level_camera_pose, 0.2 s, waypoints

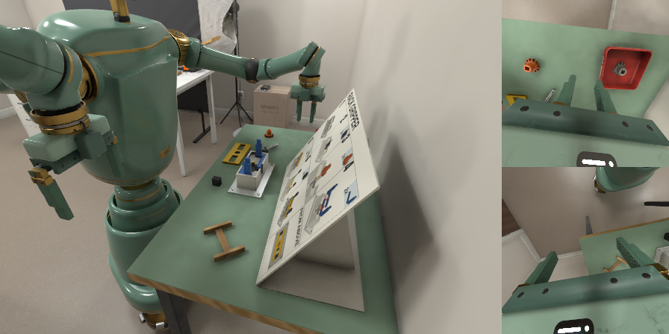R -279 281 361, 0 100 0, 29 0 96, 110. L 195 363 880, 2 100 0, 90 -2 -43, 36. Base. Camera 1254, 0 55 84, 100 1 0
R430570340500600500529500596110 L549591470502600500590498457036 B500500500

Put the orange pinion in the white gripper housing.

L539591472500600500588500453036
